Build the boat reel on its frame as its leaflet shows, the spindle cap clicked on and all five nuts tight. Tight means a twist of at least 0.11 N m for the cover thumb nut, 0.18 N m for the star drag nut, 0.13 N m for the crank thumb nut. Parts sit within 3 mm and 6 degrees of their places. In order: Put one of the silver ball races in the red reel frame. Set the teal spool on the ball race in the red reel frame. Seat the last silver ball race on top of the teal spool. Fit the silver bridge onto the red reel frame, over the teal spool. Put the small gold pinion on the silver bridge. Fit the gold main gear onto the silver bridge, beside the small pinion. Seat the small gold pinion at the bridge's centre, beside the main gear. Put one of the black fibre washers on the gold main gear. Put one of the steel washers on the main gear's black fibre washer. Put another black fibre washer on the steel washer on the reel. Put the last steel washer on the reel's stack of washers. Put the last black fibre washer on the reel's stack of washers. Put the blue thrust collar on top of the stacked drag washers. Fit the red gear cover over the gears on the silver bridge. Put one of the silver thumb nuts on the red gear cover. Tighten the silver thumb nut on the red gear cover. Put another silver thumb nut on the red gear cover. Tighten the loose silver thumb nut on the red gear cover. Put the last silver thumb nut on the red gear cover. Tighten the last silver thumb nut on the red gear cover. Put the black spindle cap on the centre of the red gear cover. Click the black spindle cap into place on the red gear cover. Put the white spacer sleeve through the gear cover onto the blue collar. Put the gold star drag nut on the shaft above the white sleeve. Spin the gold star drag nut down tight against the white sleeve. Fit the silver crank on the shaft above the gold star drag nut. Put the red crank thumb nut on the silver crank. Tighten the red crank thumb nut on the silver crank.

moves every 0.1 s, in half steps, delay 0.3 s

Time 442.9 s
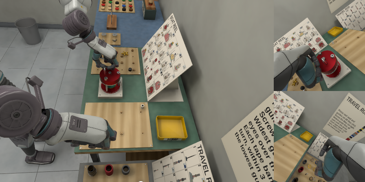C551 R478625299500600500600500507010t524537633i526579635m509555592e369544220 L475655407501600500401501515000t524454632i528430634m509445580e420558515

L506498502t500507501i499493501m500501512
L506498502500502502500i499494501
hold
hold
hold
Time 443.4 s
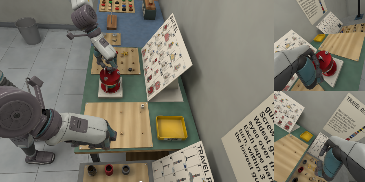C551 R479625299500600500600500507010t524537633i526579635m509555592e369544220 L475655407501600500413501550004t525460633i527425635m509445587e418551519

hold
hold
L498504500500458500500e504530490
L496504502500416500500
L494502500500398500500e528566454
L496502498502396500500
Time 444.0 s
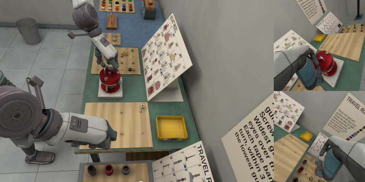C551 R479625299500600500600500507010t524537633i526579635m509555592e369544220 L476655407500600500412500548008t524462634i526422635m509446592e418551519

L496502498504396500500e545556420
L496502498504398500500
L496502496504398500500e537560410
L494502496504404500500
L496502496506438500500t500495500i500503501
